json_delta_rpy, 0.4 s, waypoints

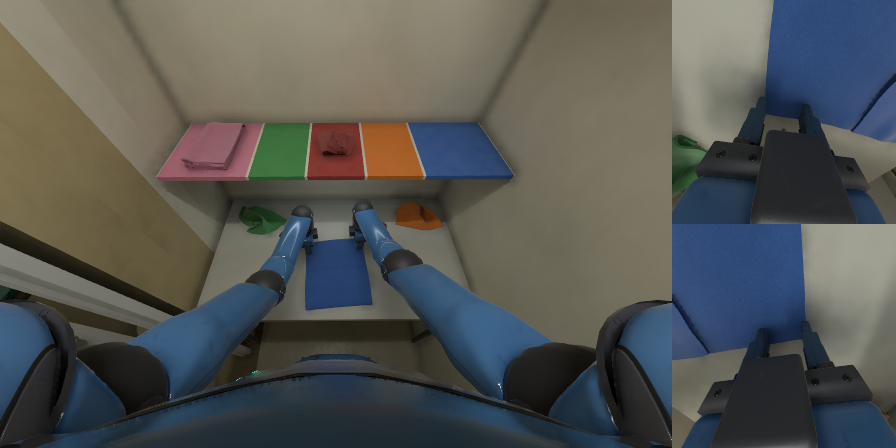R 620 -100 838, 0 -1 -100, 99 11 0, 47. L 596 121 841, 0 0 -100, -99 -16 0, 48. Base. Head 0 54. Camera 104 0 1698, 58 0 -81, 0 -100 0

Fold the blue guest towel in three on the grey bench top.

{"right": {"position": {"x": -0.1, "y": 0.6, "z": -5.0}, "rotation": {"roll": 0.0, "pitch": 0.0, "yaw": 0.2}, "grip": 0.42}, "left": {"position": {"x": 0.2, "y": -0.1, "z": -6.1}, "rotation": {"roll": 0.0, "pitch": -0.1, "yaw": 0.0}, "grip": 0.42}, "base": {"forward": -0.2, "left": 0.0, "turn_left": 0.0}}
